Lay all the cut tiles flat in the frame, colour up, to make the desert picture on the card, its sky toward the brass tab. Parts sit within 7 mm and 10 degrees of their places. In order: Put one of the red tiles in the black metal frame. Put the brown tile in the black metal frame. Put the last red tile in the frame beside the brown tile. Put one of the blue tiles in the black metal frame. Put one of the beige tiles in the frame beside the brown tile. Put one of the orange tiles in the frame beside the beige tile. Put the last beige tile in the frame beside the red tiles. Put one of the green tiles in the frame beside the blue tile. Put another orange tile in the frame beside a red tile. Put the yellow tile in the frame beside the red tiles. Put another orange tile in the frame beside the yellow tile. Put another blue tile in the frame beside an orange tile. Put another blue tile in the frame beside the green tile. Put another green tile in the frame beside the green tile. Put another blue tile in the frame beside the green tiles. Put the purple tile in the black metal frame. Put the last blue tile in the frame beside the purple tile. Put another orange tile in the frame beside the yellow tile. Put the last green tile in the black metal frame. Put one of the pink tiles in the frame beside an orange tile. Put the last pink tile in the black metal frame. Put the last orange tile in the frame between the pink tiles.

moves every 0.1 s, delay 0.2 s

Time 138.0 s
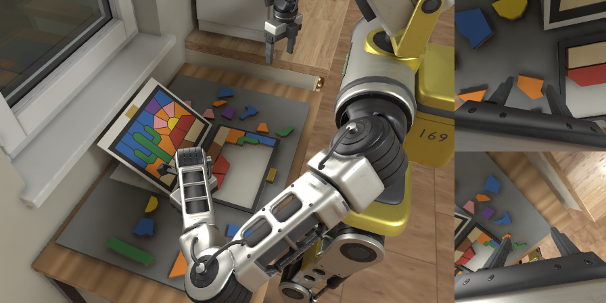C548 R541661494500600500576500565081e608604521 L482702376500600500568500573066e499634306

L501504500
L501503500
L500502500
L499501500
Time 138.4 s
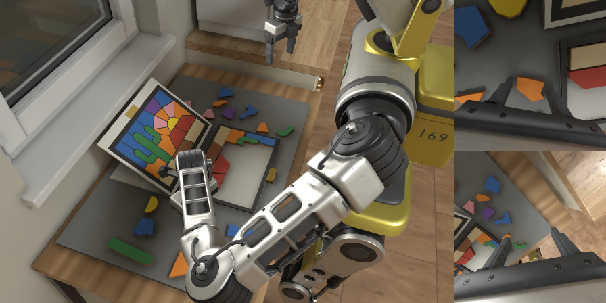C548 R541661494500600500576500565081e608604521 L483704376500600500568500573066e499635307

hold
hold
L500500500500501500497
hold
L500500500500500500497
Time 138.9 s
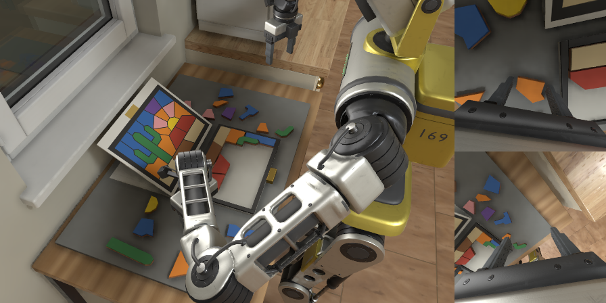C548 R541661494500600500576500565081e608604521 L482704376500600500568500573066e499635307

hold
L500500500500500500497
hold
L500500500500500500497
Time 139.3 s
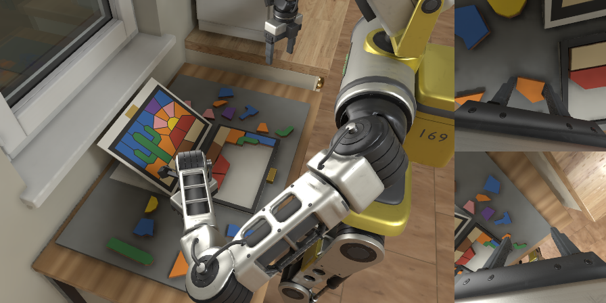C548 R541661494500600500576500565081e608604521 L482704376500600500569500573057e499635307

hold
L500500500500500500497
hold
L500500500500500500497
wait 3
L500493500
L501486501
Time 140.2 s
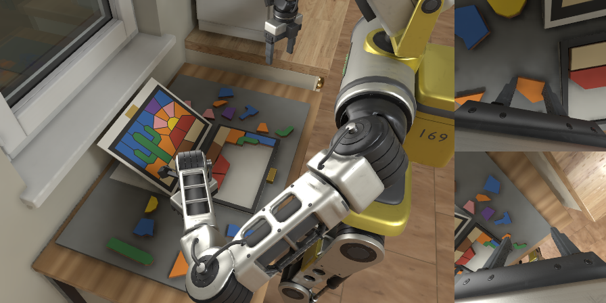C548 R541661494500600500576500565081e608604521 L482704376500600500569500573052e499635307

L503483507499502501500
L507484515499505500500
L510487524500511500500
L511490528500516500500
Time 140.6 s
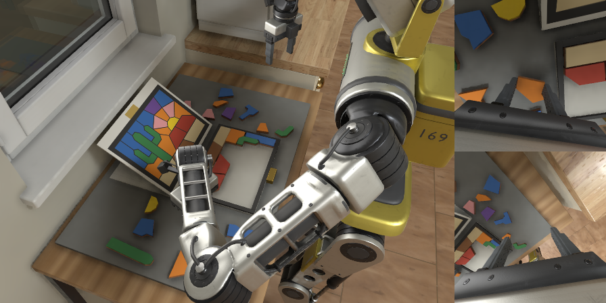C548 R541661494500600500576500565081e608604521 L483700377499600500569500572052e499634307

L512494529500519500500
L512496529500519500500
L512497528500519500500
L511497528500519500500
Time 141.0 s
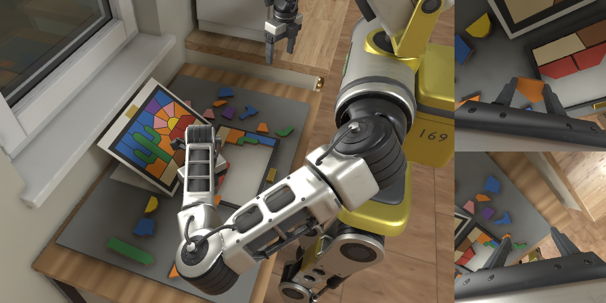C548 R541661494500600500576500565081e608604521 L487695388499600500583501556052e494635316

L510498528500519500500
L509499527500519500500
L510499526500519500500
L512500526500519500500
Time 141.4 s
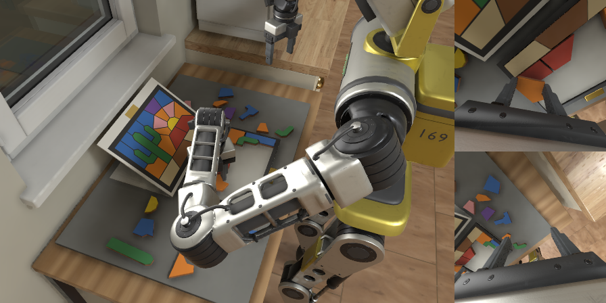C548 R541661494500600500576500565081e608604521 L492694400499600500595501530052e491637328

L512501527500519500500
L511501527500519500500
L511501528500519499500
L511501529500519500500
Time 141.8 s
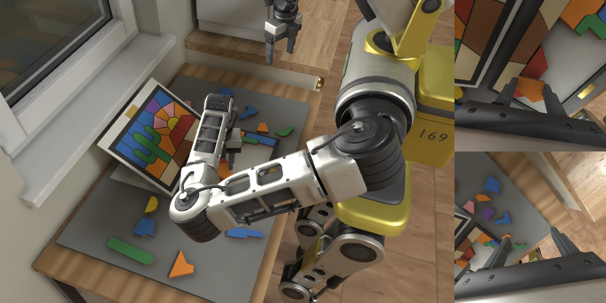C548 R541661494500600500576500565081e608604521 L497694412499600500600501502052e489637340

L511502526500517500500
L510503523501513500500
L507505519501508500500
L505506516
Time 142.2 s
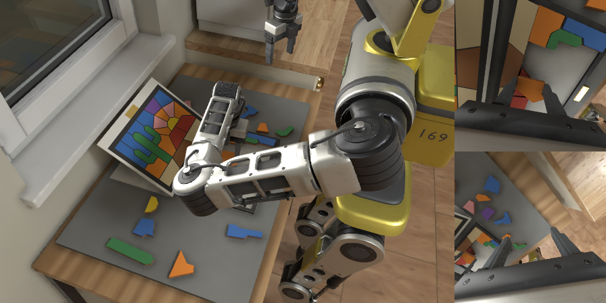C548 R541661494500600500576500565081e608604521 L501695424499600499597500474052e490636353

L504506511500501500500
L503506506
hold
hold
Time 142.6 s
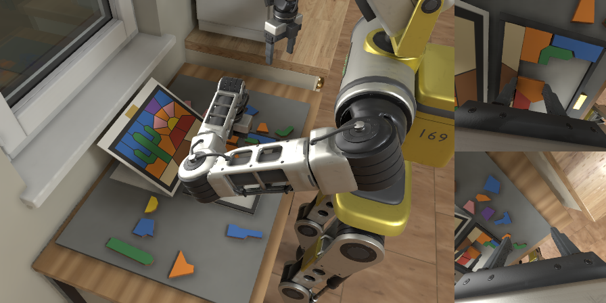C548 R541661494500600500576500565081e608604521 L504697430499600500594500467052e491637360

hold
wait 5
L500501501
L499502501
L500503500
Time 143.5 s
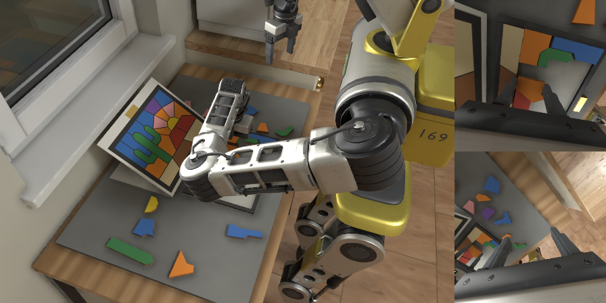C548 R541661494500600500576500565081e608604521 L504698431499600500594500467052e492638360

L500503500
L500503500
L500503500
L500502500
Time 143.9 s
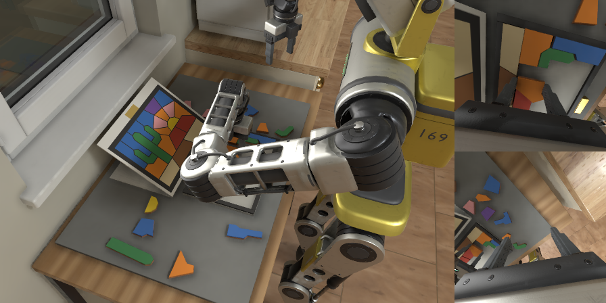C548 R541661494500600500576500565081e608604521 L504699431499600500594500467052e492638360

L500501500
hold
L500501500
hold
L499500499
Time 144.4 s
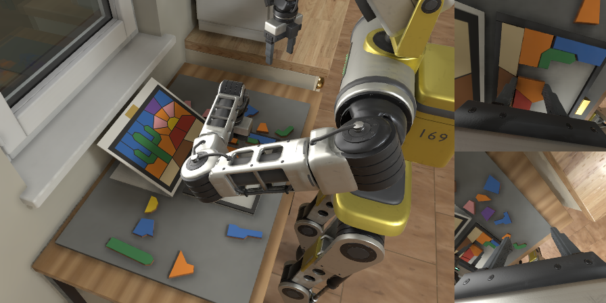C548 R541661494500600500576500565081e608604521 L504700431499600500594500467052e492638360

L498499498
L497499498
L497500498
hold
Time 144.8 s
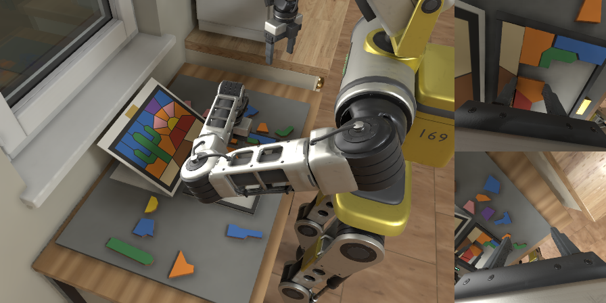C548 R541661494500600500576500565081e608604521 L503701431499600500594500467052e492638360

L499500499
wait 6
L499500499
hold
L500500499
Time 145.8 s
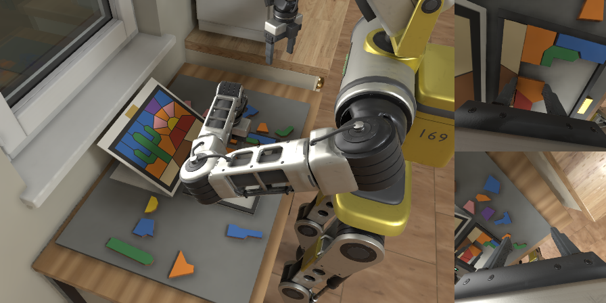C548 R541661494500600500576500565081e608604521 L503701430500600500594500467052e492638359

hold
hold
L500500500500500500506
hold
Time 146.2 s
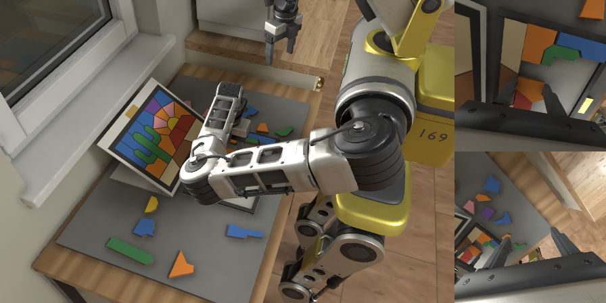C548 R541661494500600500576500565081e608604521 L502701430499600500594501467052e492638359

hold
hold
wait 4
L500493500500500499500
L500487498
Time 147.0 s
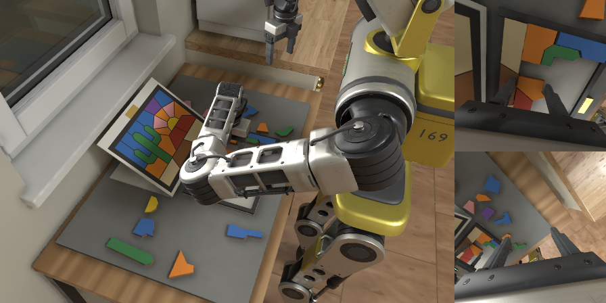C548 R541661494500600500576500565081e608604521 L502701430499600500594500467058e492638359

L494484486
L488485473500499500500
L483488463
L482491458500498500496
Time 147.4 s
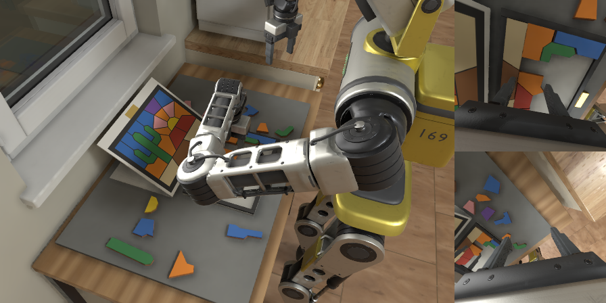C548 R541662494500600500576500565081e608604521 L502696428500600500594500467058e490636356

L480493457500497500500
L478494457499497500497
L476496458499498499500
L474498459500498499497
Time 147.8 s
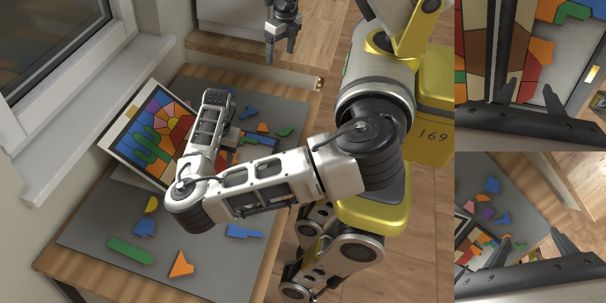C548 R541661494500600500576500565081e608604521 L494692410500600501595500470054e487633338

L471500461500497500500
L469501463499497500497
L466502467499497500500
L462503470500497500497
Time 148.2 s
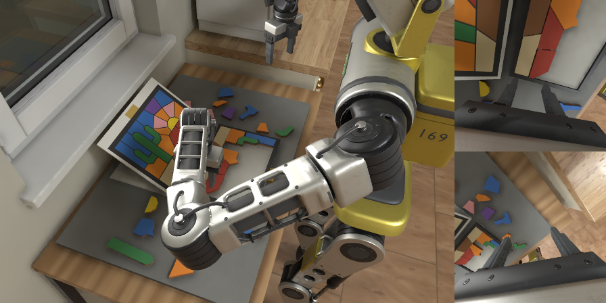C548 R541661494500600500576500565081e608604521 L483691392500600500596500473048e489628321

L459505476500497500500
L457508484500498500497
L460512498500498501500
L465515510500498501500
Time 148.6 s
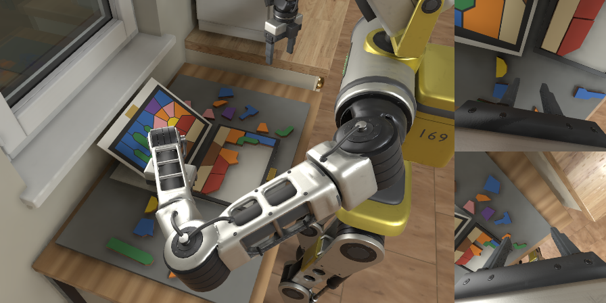C548 R541661494500600500576500565081e608604521 L467692379501600500597499478042e491625313

L477514517
L489511517
L497509513
L500507508
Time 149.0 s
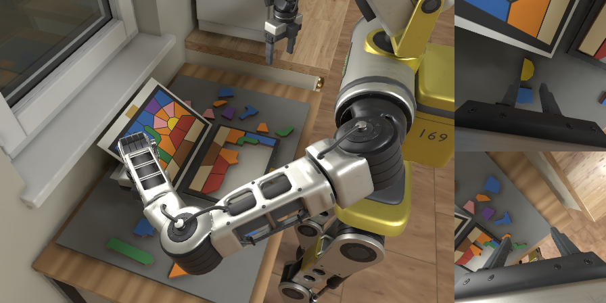C548 R541661494500600500576500565081e608604521 L453698381501600500598499480039e489627321

hold
hold
hold
hold
